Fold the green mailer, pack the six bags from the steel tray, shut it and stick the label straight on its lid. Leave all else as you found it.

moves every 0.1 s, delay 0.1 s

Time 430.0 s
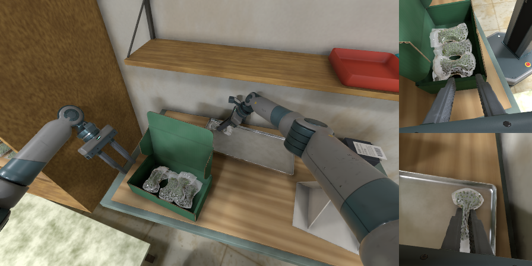C546 R529674428448583521537500593013e579591334 L434649346560576475461501408040e369612283 E500546

R502489497
R503479492501499499500
R506470485501499499505
R507472474501498498500
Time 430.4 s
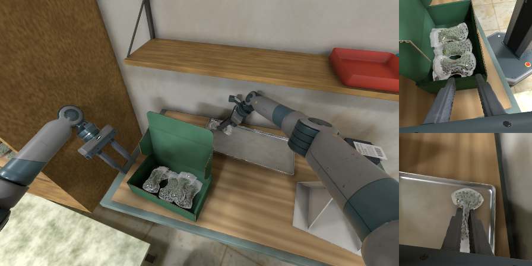C546 R530670426449583521537499593014e588589332 L434649346560576475461501408040e369612282 E500546

R508478464500497498497
R507486457500497497500
R508489453500496497497
R508490450500496496500
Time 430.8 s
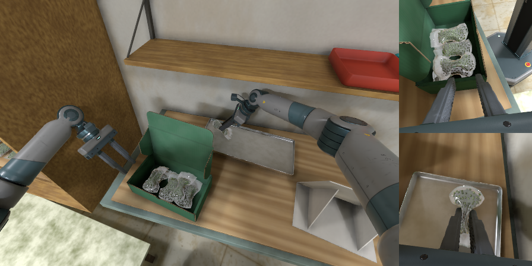C546 R532664416451585521535497594012e606585327 L434649346560576475461501408040e369612282 E500546

R508490447500496496500
R509490446501496496500e538484484
R509490445501495496500e535484483
R510489444500495495500
